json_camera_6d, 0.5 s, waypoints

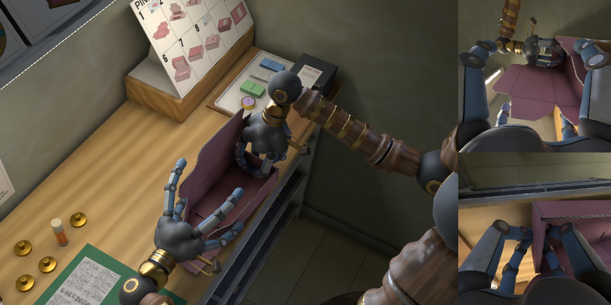R 70 40 1485, -22 69 69, -95 -1 -30, 8, tips 0 -15 170, 14 3 170, 4 13 171, -12 -6 171. L -45 106 1291, 52 -70 49, 61 71 36, 195, tips 0 108 178, 106 0 179, 0 -108 179, -110 -1 178. Base. Camera 1983, 4 -64 -77
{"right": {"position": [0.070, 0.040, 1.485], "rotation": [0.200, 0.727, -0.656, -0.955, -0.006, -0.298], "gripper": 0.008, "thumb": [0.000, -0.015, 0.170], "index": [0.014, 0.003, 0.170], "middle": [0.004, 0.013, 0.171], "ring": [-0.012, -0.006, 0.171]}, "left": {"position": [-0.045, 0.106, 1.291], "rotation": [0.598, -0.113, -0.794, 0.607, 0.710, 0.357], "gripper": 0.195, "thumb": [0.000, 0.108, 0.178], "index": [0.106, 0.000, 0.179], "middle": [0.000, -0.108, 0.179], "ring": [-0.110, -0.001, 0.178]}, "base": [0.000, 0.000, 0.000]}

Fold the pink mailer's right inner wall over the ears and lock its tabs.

{"right": {"position": [0.070, 0.045, 1.489], "rotation": [0.200, 0.723, -0.661, -0.955, -0.007, -0.296], "gripper": 0.006, "thumb": [0.000, -0.019, 0.174], "index": [0.013, 0.000, 0.172], "middle": [0.000, 0.009, 0.171], "ring": [-0.009, 0.000, 0.171]}, "left": {"position": [-0.046, 0.106, 1.292], "rotation": [0.596, -0.114, -0.795, 0.609, 0.709, 0.355], "gripper": 0.195, "thumb": [0.000, 0.107, 0.179], "index": [0.105, 0.000, 0.179], "middle": [0.000, -0.107, 0.180], "ring": [-0.108, 0.001, 0.180]}, "base": [0.000, 0.000, 0.000]}
